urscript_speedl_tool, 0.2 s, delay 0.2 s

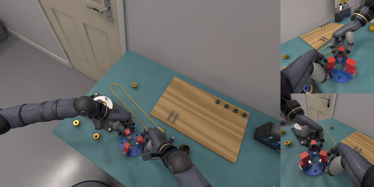R 27 671 168, -47 88 1, 2 0 100, 15, tips 15 25 125, 15 68 126, 6 43 74, -10 40 66, -22 39 60. L -42 672 211, 23 88 -41, -88 0 -48, 16, tips 15 -25 124, 15 -68 126, 6 -43 74, -10 -40 66, -22 -39 59. Camera 703, 2 86 52, 100 -2 0

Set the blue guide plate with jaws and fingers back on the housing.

speedl(in_tool([0.000, 0.000, 0.000, 0.00, 0.00, 0.00]), a=5) # right
rq_move(237) # right
set_thumb([0.000, 0.013, 0.000]) # right
set_index([0.000, -0.020, 0.000]) # right
set_middle([0.000, 0.000, 0.000]) # right
set_ring([0.000, 0.000, 0.000]) # right
set_little([0.000, 0.000, 0.000]) # right
speedl(in_tool([-0.003, 0.003, 0.000, 0.00, 0.00, 0.00]), a=5) # left
rq_move(236) # left
set_thumb([0.000, -0.017, 0.000]) # left
set_index([0.000, 0.017, -0.002]) # left
set_middle([0.000, 0.000, 0.000]) # left
set_ring([0.000, 0.000, 0.000]) # left
set_little([0.000, 0.000, 0.000]) # left
